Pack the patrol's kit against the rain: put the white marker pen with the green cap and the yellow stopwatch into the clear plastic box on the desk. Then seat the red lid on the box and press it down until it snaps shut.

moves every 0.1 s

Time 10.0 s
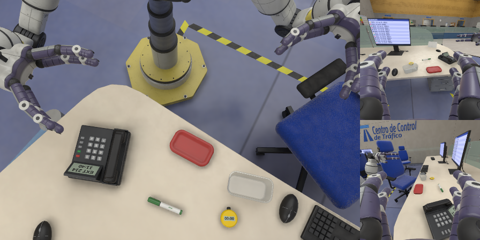C573 R420680325592507461461505408202t529383735i529616735m471616735r471384735e324767428 L604678343436507424423500564202t529617735i529383734m471383734r471617734e639778455

hold
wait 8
L498501498t500499500i500501500m500501500r500499500
L487504490501503497500t500488500i500512500m500512500r500488500
L475508481501506494500i500512500m500512500r500488500
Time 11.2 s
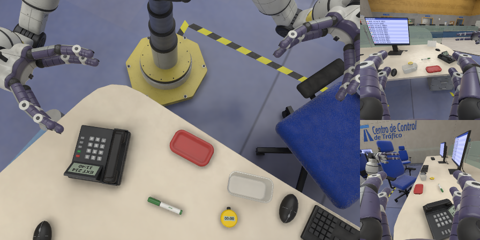C573 R420680325592507461461505408202t529383735i529616735m471616735r471384735e324767427 L601679340434509426425502567194t529610735i529390735m471390735r471609735e640777454

L464511473502508492500t500489500i500511500m500511500r500489500
L459512470502509491500t500494500i500511500m500511500r500489500
L457513468503509491500t500495500i500511500m500511500r500489500
L457514468503509491500t500495500i500511500m500511500r500489500
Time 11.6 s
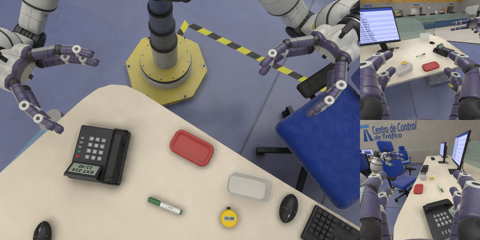C573 R420680325592507462461505408202t529383735i529616735m471616735r471384735e324767427 L583685327426521436436508576170t529600735i529405735m471405735r471595735e649769445

L458513469502509491500t500493500i500511500m500511500r500489500
L456513468502509490500t500492500i500511500m500511500r500489500
L456514467502509490500t500492500i500511500m500511500r500489500
L457513468502509491500t500492500i500511500m500511500r500489500
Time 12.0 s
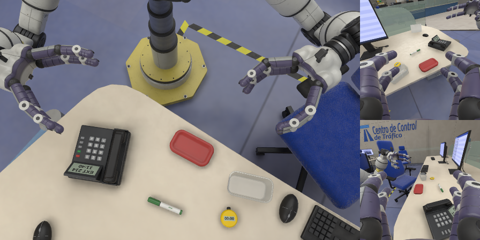C573 R420680325592507462461505408202t529383735i529616735m471616735r471384735e324767427 L564691314421534449450513586147t529590735i529417735m471417735r471582735e659755430

L459512470501508492500t500491500i500512500m500512500r500488500
L463511473501507493500t500491500i500512500m500512500r500488500
L468509477501506493500t500491500i500512500m500512500r500488500e510465468
L473508479500505494500t500491500i500512500m500512500r500488500e514460476
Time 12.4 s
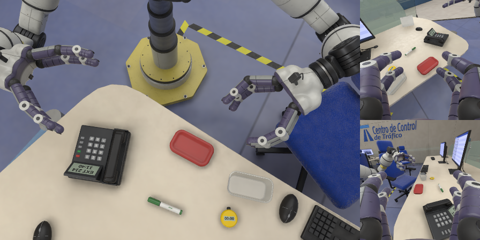C573 R420680325592507462461505408202t529383735i529616735m471616735r471384735e324767427 L549697303421545459462516591122t529579735i529432735m471432735r471568735e665738414

L476506482500504496500t500490500i500512500m500512500r500488500e515459483
L477506483500504496500t500490500i500512500m500512500r500488500e510463481
L478507483500504496500t500490500i500512500m500512500r500488500e497479475
L476507482500505496500t500489499i500512496m500512496r500488496e486493468
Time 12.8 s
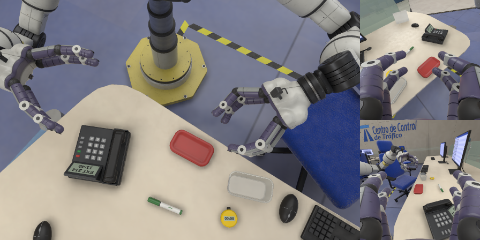C573 R420680325592507462461505408202t529383735i529616735m471616735r471384735e324767427 L539700296421552466470517594094t529566735i529446735m471446735r471554735e668723403

L476507482501505496500t500488500i500512489m500512489r500488489e479502465
L474508480501505495500t500488500i500511484m500511484r500489484
L470509478501506494500t500488500i500512480m500512480r500488480
L465510475501506493500t500488491i500511486m500511486r500489486
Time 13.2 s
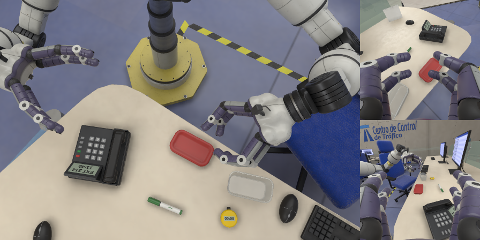C573 R420680325592507462461505408202t529383735i529616735m471616735r471384735e324767427 L528704288423558475481517597062t529551734i529463715m471463715r471537715e657723386

L460511472502507492500t500488484i500509493m500509493r500491493
L457512470502508491500t500489479i500502498m500502498r500498498
L455512468501509490500t500488484i500503499m500503499r500497499
L455513467501508490500t500491492i500502500m500502500r500498500
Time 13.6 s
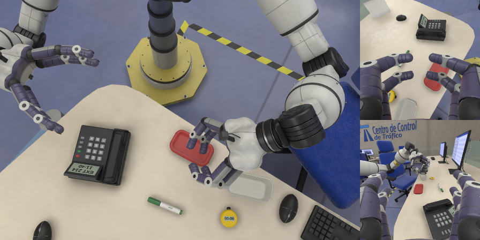C573 R420680325592507462461505408202t529383735i529616735m471616735r471384735e324767427 L513709277427567486495515599042t529536714i529468711m471468711r471532711e635720364

L455513467501508490500t500495500i500502500m500502500r500498500
L454514466501508489500t500500502i500510496m500510496r500490496
L454513467501507489500t500498499i500501500m500501500r500499500
L454512468500507490500i500499501m500499501r500501501
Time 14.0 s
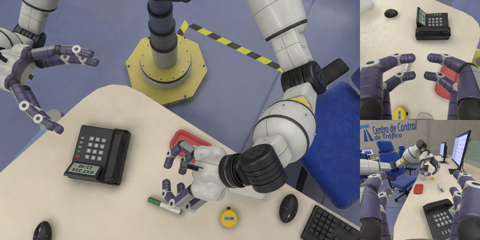C573 R420680325592507462461505408202t529383735i529616735m471616735r471384735e324767427 L491716263437578501513509599031t529531712i529474709m471474709r471526709e609711345

L455513468500507490500i500495502m500495502r500505502
L454515466500507489500
L458520470499507489500
L467526477498506490500
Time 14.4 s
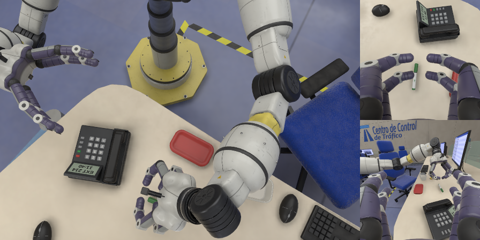C573 R420680325592507462461505408202t529383735i529616735m471616735r471384735e324767427 L474724251449585513529503596034t529530711i529470711m471470711r471530711e579696333

L479532484498504491500
L489534491498504492500
L497529496498503494500
L500520498498501496500
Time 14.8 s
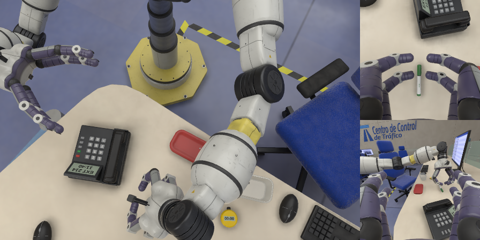C573 R420680325592507462461505408202t529383735i529616735m471616735r471384735e324767427 L470737248458589517536499593034t529530711i529470711m471470711r471530711e563691332

L501512499498500497500
L500506500
hold
L500500499
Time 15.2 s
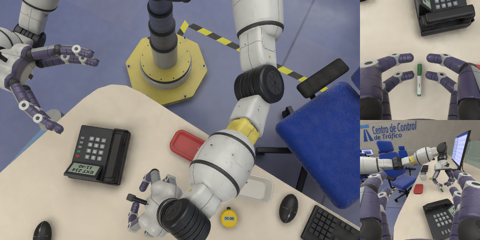C573 R420680325592507461461505408202t529383735i529616735m471616735r471384735e324767428 L471739247460590516536500593034t529530711i529470711m471470711r471530711e563692332

hold
hold
L497513502e498511501
L494526503
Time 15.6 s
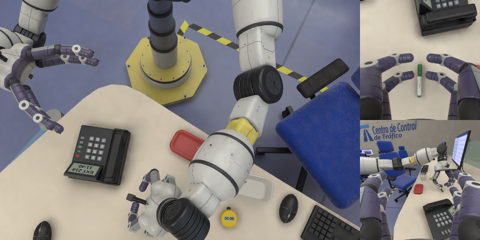C573 R420680325592507461461505408202t529383735i529616735m471616735r471384735e324767428 L470742248460590516536500593034t529530711i529470711m471470711r471530711e563693332

L494534502
L497529501
L498521501
L499516501
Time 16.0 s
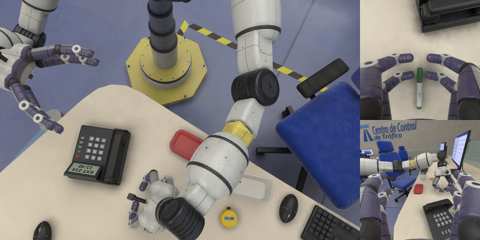C573 R420680325592507461461505408202t529383735i529616735m471616735r471384735e324767427 L468753248460590516536499593034t529530711i529470711m471470711r471530711e563700333

L500509500
L500503500
hold
L500501500
Lt500494500i500505500m500504500r500495500
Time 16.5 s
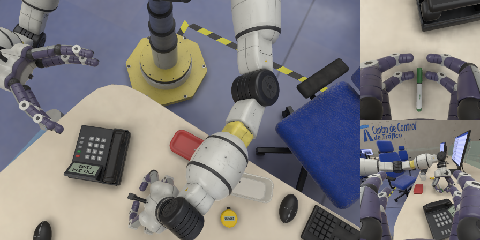C573 R420680325592507461461505408202t529383735i529616735m471616735r471384735e324767428 L468755248460590516536500593034t529530711i529470711m471470710r471530710e563701333

hold
Lt500494500i500505500m500504500
Lt500497500i500505500m500504501r500496501
Lt500498500i500505500m500504501r500496501
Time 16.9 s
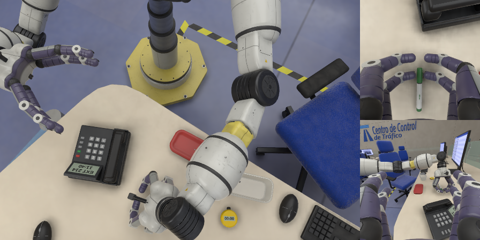C573 R420680325592507461461505408202t529383735i529616735m471616735r471384735e324767428 L468755248460590516536500593022t529523711i529476710m471475710r471525710e563701333

Lt500498500i500505500m500504500r500496500
Lt500497500i500505500m500505500r500495500
Lt500496500i500505500m500505500r500495500
Lt500496500i500505500m500500501r500500501
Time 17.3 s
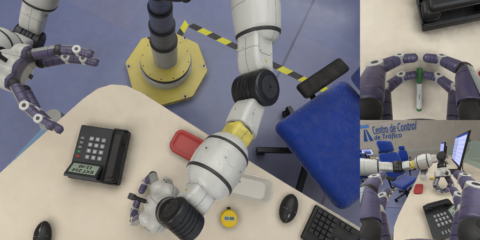C573 R420680325592507461461505408202t529383735i529616735m471616735r471384735e324767428 L468755248460590516536500593011t529519711i529483711m471479711r471520711e563701333

Lt500496500i500505500m500499500r500501500
Lt500496500i500505500
Lt500496500i500505500
Lt500496500i500505500
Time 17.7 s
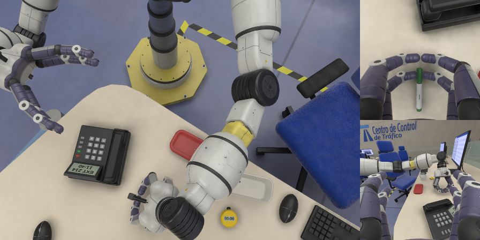C573 R420680325592507461461505408202t529383735i529616735m471616735r471384735e324767428 L468755248460590516536500593000t529514711i529488711m471478710r471521710e563701333

Lt500496500
Lt500496500
Lt500500499i500501499m500501500r500499500
Lt500498498i500506497m500505498r500495498
Lt500495495i500511493m500511495r500489495
Lt500490493i500517490m500516491r500484491
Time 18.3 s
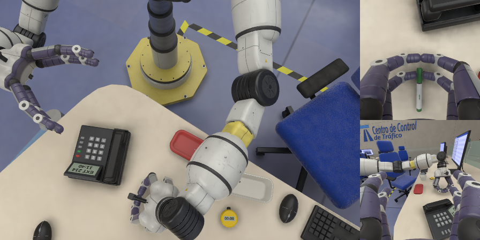C573 R420680325592507461461505408202t529383735i529616735m471616735r471384735e324767428 L468755248460590516536500593000t529512710i529491710m471480710r471520710e563701333

Li500516490m500516491r500484491
hold
hold
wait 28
L500499500
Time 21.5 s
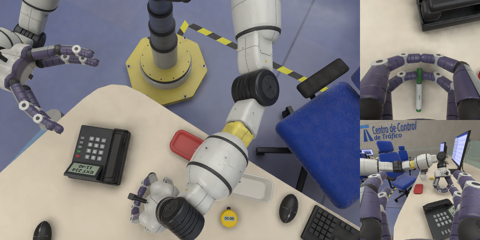C573 R420680325592507461461505408202t529383735i529616735m471616735r471384735e324767428 L468755248460590516536500593000t529511709i529492709m471480709r471518709e563701333

L500496500
L500491500
L500483500
L500474500
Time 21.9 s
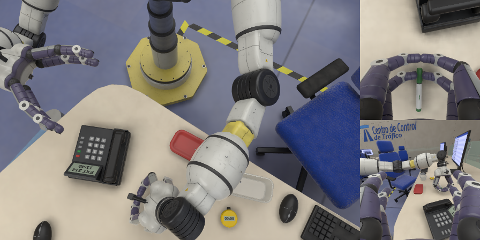C573 R420680325592507461461505408202t529383735i529616735m471616735r471384735e324767428 L468751248460590516536500593000t529511709i529492709m471480709r471518709e563700333

L501462500501500502500
L501454500502499505500
L502449499502499507500
L504447500502499507500e504483498
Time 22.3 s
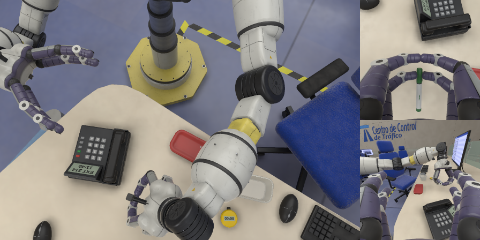C573 R420680325592507461461505408202t529383735i529616735m471616735r471384735e324767428 L468733248454587516535501594000t529511709i529492709m471480709r471518709e565692332

L512449501503498507500e509487499
L522453503503498508500
L538469505503499508500
L549484507504499509500
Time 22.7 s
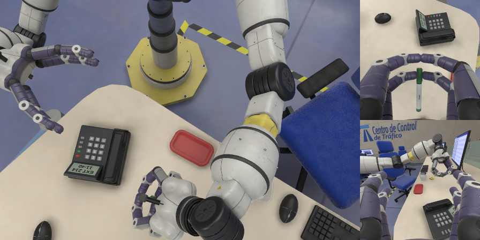C573 R420680325592507461461505408202t529383735i529616735m471616735r471384735e324767428 L474715249446583517532502595000t529511709i529492709m471480709r471518709e574689332

L556496508504499509500
L559501508504499509500
L557502508504499509500
L558503508505499509500
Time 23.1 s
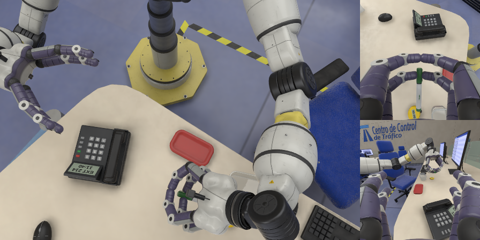C573 R420680325592507461461505408202t529383735i529616735m471616735r471384735e324767428 L500711253435574517529503596000t529511709i529492709m471480709r471518709e595698337

L558503508505499509500
L557503508504499508500e535517516
L557503509504499508500e532517517
L556503509504499508500
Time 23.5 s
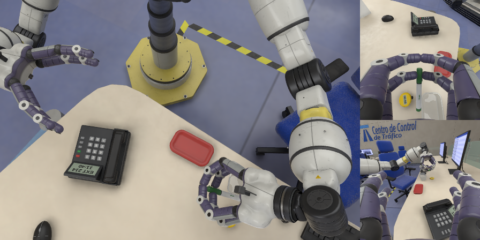C573 R420680325592507461461505408202t529383735i529616735m471616735r471384735e324767428 L523711256426565518526502597000t529511709i529492709m471480709r471518709e612706345

L555503508504499507500
L550504507504500506500
L541506506503500506500
L533510505502500505500
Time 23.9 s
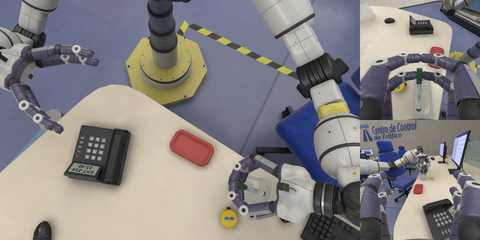C573 R420680325592507461461505408202t529383735i529616735m471616735r471384735e324767428 L544712260420556519523501597000t529511709i529492709m471480709r471518709e624710352

L521513504502500503500
L511514502502500501500
L503510501
L501505500501500500500
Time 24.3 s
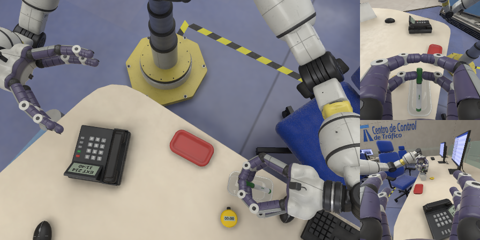C573 R420680325592507461461505408202t529383735i529616735m471616735r471384735e324767428 L550717261417553519523500597000t529511709i529492709m471480709r471518709e627713355

hold
hold
hold
L498506501499500497500
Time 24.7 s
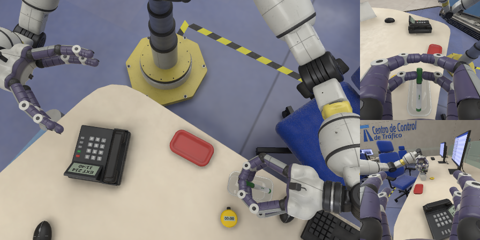C573 R420680325592507461461505408202t529383735i529616735m471616735r471384735e324767428 L550717261417553520523500597000t529511709i529492709m471480709r471518709e627713355

L497514502499500495500
L497521503499500496500
L499525502
L500527500
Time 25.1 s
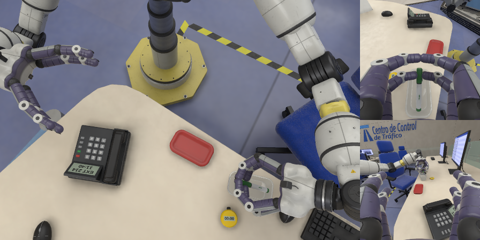C573 R420680325592507461461505408202t529383735i529616735m471616735r471384735e324767428 L549725262420557519523500597000t529511709i529492709m471480709r471518709e628716356

L500527499
L500522500
L500516501
L500509500
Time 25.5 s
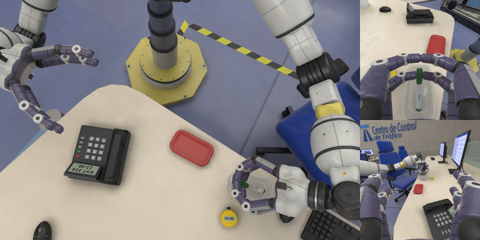C573 R420680325592507461461505408202t529383735i529616735m471616735r471384735e324767428 L549734261420557519523500597000t529511709i529492709m471480709r471518709e628720358

hold
L500500500
hold
hold
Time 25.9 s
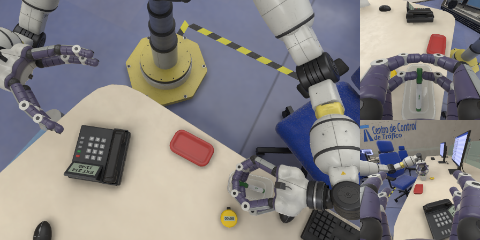C573 R420680325592507461461505408202t529383735i529616735m471616735r471384735e324767428 L549735261420557519523500597000t529511709i529492709m471480709r471518709e628720358

Li500514491m500515492r500486493
Lt500498497i500505495m500509495r500492496
Lt500510500i500489499m500498499r500504500
Lt500518503i500479501m500491501r500511501
Lt500517504i500480503m500489502r500511502
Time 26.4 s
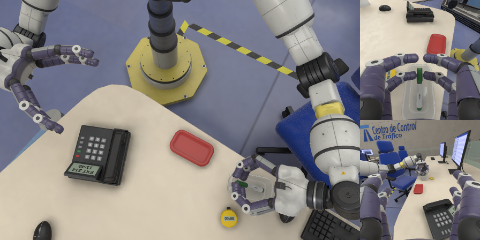C573 R420680325592507461461505408202t529383735i529616735m471616735r471384735e324767428 L549735261420557519523500597020t529524711i529479709m471476709r471525709e628720358

Lt500509501m500491502r500509502
Li500495501m500496501r500503501
hold
Lm500501500
hold
L500496500
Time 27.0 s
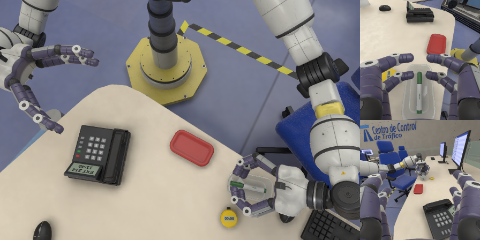C573 R420680325592507461461505408202t529383735i529616735m471616735r471384735e324767428 L549735261420557519523500597034t529530711i529471711m471470711r471530711e628720358

L500483500
L500472500500498499500
L500474501501494497500
L500482501502489496500
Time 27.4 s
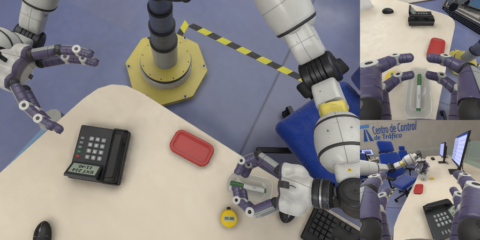C573 R420680325592507461461505408202t529383735i529616735m471616735r471384735e324767428 L549727261421559516519499598034t529530711i529470711m471471711r471530711e630717358

L500485500502485496500
L500483499502483497500
L500484493502482497500
L499488488502482496500
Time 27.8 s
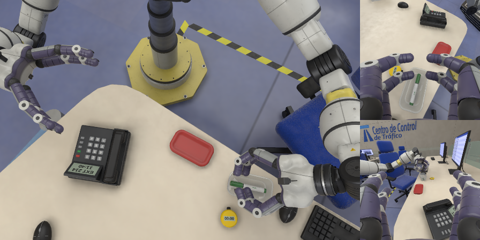C573 R420680325592507461461505408202t529383735i529616735m471616735r471384735e324767428 L548720259423564499495495600034t529529711i529470711m471471711r471530711e638716364

L497493484503482496500
L497496483503482496500
L498497482502482496500
L497498482502481495500e502498501
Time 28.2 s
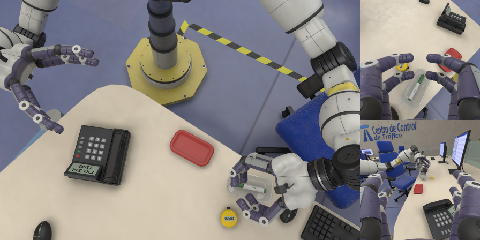C573 R420680325592507461461505408202t529383735i529616735m471616735r471384735e324767428 L548718252430570483468491594034t529529711i529470711m471471711r471530711e641714365

L496499482502482495500
L496500481502482495500
L496500482501482495500
L496499482501481495500
